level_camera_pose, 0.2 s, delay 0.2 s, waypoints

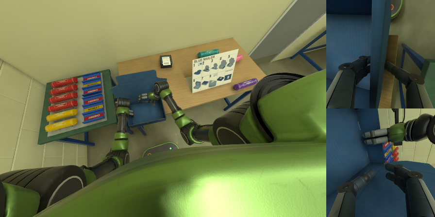R -173 760 406, -88 47 -7, -47 -88 -4, 21, tips 0 -20 146, 12 18 146, -12 18 146. L -279 869 313, 21 98 5, -95 21 -21, 15, tips 0 15 141, 12 -17 146, -12 -17 145. Base. Camera 892, 0 91 41, 100 0 0
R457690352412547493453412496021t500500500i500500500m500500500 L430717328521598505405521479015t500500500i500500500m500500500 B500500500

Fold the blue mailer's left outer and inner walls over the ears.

R435691346413548494452413496021t500499500 L430717328522598505405522479000t500488496i500516493m500518493
